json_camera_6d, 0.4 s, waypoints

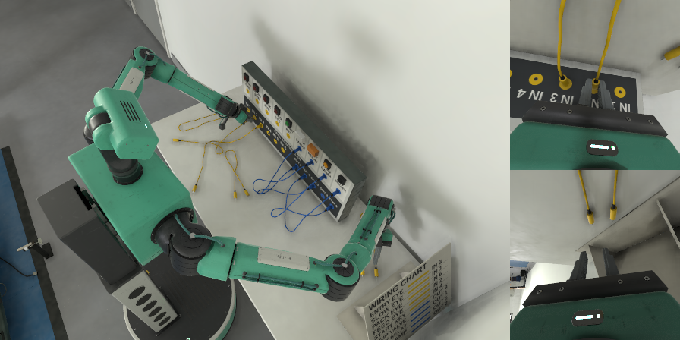R 414 326 1260, -9 96 27, 99 11 -7, 30. L -26 -251 1703, 53 15 83, -54 -69 48, 13. Base. Camera 2127, 0 -57 -82
{"right": {"position": [0.414, 0.326, 1.260], "rotation": [0.097, -0.263, 0.960, 0.991, 0.113, -0.069], "gripper": 0.030}, "left": {"position": [-0.026, -0.251, 1.703], "rotation": [-0.650, 0.704, 0.287, -0.540, -0.693, 0.476], "gripper": 0.013}, "base": [0.000, 0.000, 0.000]}

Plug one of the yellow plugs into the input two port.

{"right": {"position": [0.414, 0.326, 1.260], "rotation": [0.096, -0.263, 0.960, 0.991, 0.113, -0.069], "gripper": 0.030}, "left": {"position": [-0.021, -0.252, 1.705], "rotation": [-0.650, 0.703, 0.287, -0.540, -0.694, 0.477], "gripper": 0.000}, "base": [0.000, 0.000, 0.000]}
